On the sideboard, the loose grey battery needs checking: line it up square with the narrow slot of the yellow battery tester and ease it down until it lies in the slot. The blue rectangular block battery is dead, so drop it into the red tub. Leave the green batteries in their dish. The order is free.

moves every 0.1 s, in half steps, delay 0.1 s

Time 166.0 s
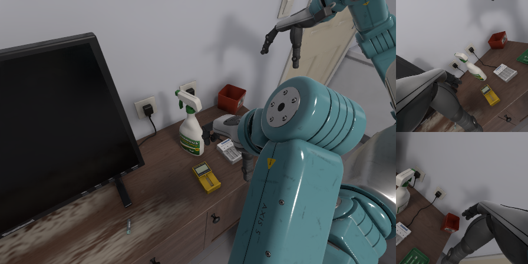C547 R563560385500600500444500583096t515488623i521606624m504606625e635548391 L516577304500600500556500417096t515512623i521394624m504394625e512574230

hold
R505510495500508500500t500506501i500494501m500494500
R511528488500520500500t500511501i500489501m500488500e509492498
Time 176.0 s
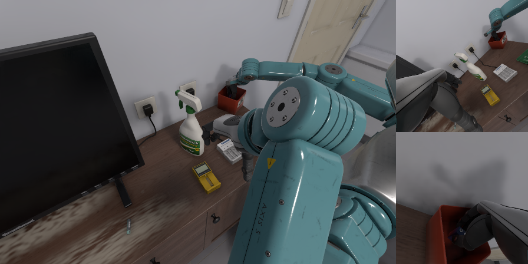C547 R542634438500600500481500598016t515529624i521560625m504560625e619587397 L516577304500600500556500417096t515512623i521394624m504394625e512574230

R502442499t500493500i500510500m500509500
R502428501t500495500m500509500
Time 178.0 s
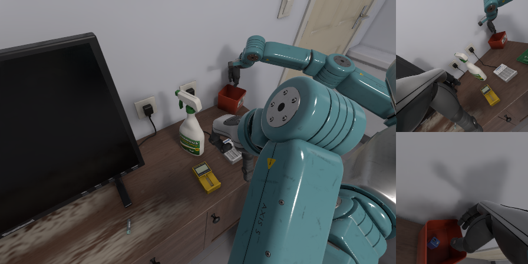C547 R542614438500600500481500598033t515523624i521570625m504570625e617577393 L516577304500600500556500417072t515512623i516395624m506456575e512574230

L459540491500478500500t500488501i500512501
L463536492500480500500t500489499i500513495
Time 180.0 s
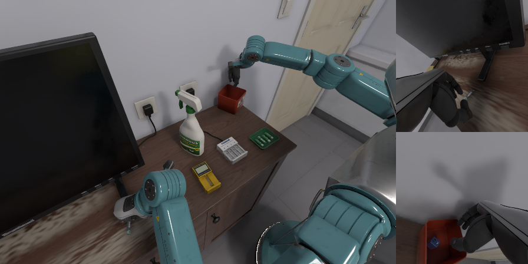C547 R542614438500600500481500598033t515523624i521570625m504570625e617577394 L455636291501600500599499513007t517469605i518438607m506457573e510610231

L478538496501494502500
L490520497501498502500
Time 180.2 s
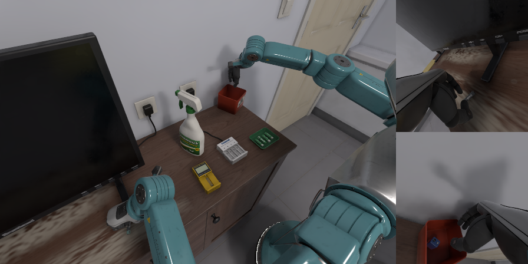C547 R542615438500600500481500598033t515523624i521570625m504570625e617577394 L450643290501600500598499520010t517471606i517435608m506456574e509608232

hold
L498502499
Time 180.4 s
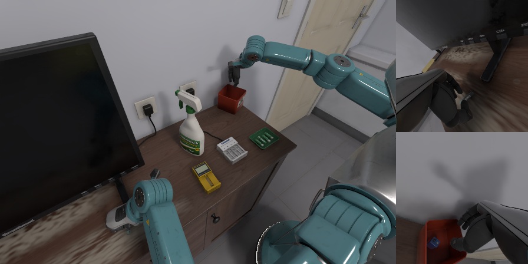C547 R542614438500600500481500598033t515523624i521570625m504570625e617577394 L449645290500600500598500521010t517471607i517435608m506456574e509609232

hold
hold
L495506497
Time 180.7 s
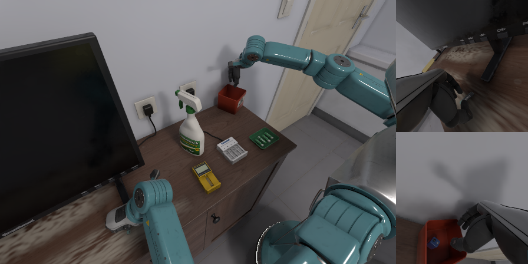C547 R542614438500600500481500598033t515523624i521570625m504570625e617577394 L449645290500600500598500521010t517471607i517435608m506456574e509609232

L489512493500498500500
L489516493
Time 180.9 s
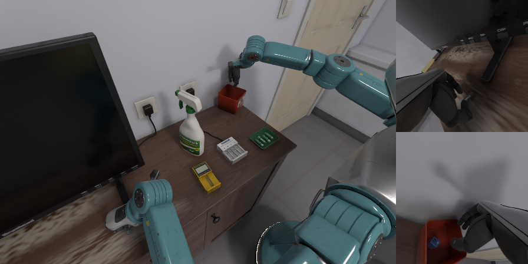C547 R542614438500600500481500598033t515523624i521570625m504570625e617577394 L448646289500600500598500521010t517471607i517435608m506456574e509610232

L495516497
L501518498
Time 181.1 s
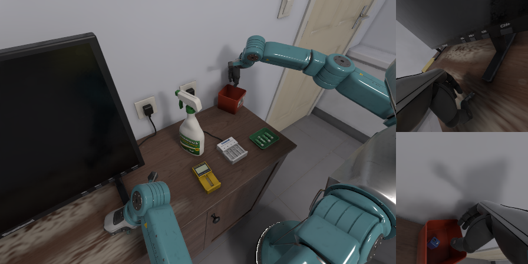C547 R542614438500600500481500598033t515523624i521570625m504570625e617577394 L447647289500600500598500522010t517471607i517435608m506456574e509610232

L501518498
L501516498e501494498
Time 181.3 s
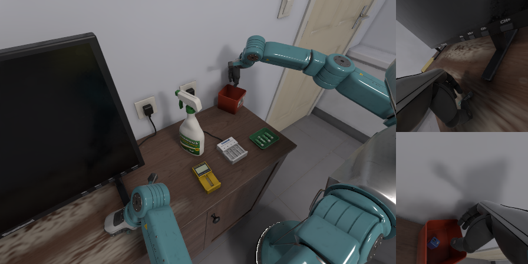C547 R542614438500600500481500598033t515523624i521570625m504570625e617577394 L447649288500600500598500522010t517471607i517435608m506456574e510610232

L501510498e501494498
L500506500
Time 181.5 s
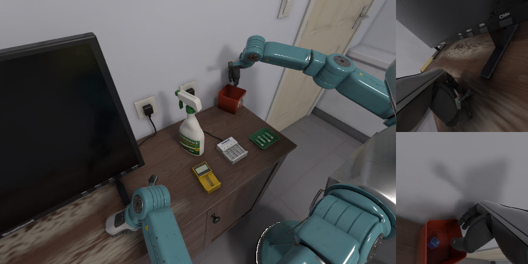C547 R542614438500600500481500598033t515523624i521570625m504570625e617577394 L447651288500600500598500522010t517471607i517435608m506456574e510610231

hold
L500504500
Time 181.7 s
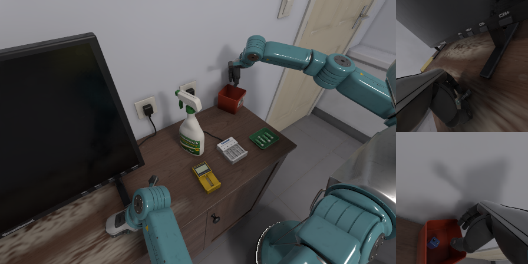C547 R542614438500600500481500598033t515523624i521570625m504570625e617577393 L447651288500600500598500522010t517471606i518435607m506456574e510610231

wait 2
Lt501495500i501504501
hold
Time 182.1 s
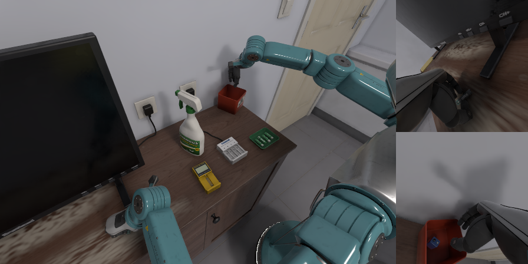C547 R542614438500600500481500598033t515523624i521570625m504570625e617577393 L447651288500600500598500522010t517471606i518435607m506456574e510610231

Li500505500
Li500505500
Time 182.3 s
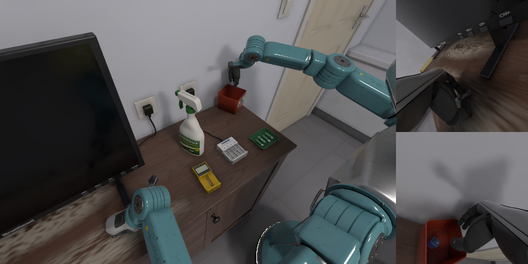C547 R542614438500600500481500598033t515523624i521570625m504570625e617577393 L447651288500600500598500522005t518467607i518438608m506456574e510610231

L502502501i500505500
Lt500499500
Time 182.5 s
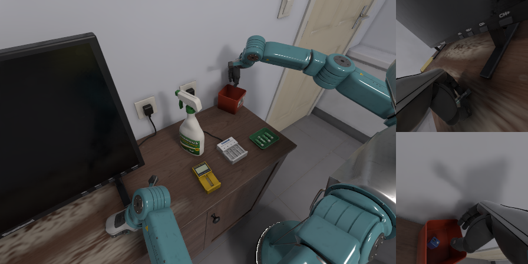C547 R542614438500600500481500598033t515523624i521570625m504570625e617577393 L447651288500600500598500522002t518466606i518441607m506456574e510610231

Lt500498500i501505500
Lt500501500i500501500
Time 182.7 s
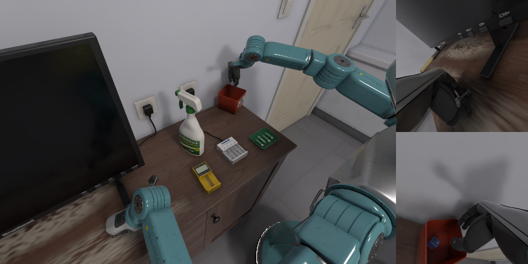C547 R542614438500600500481500598033t515523624i521570625m504570625e617577393 L447651288500600500598500522001t518466607i518443608m506456574e510610231

Lt500499499i500502499m500500499
Lt500496497i500503497m500500497
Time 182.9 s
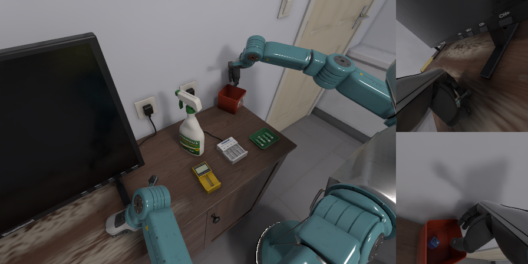C547 R542614438500600500481500598033t515523624i521570625m504570625e617577393 L447651288500600500598500522001t518466607i519444608m506456574e510610231

Li501504498
R499500498t500498500i500503500m500503500 Lt501495497i501505498m500500497
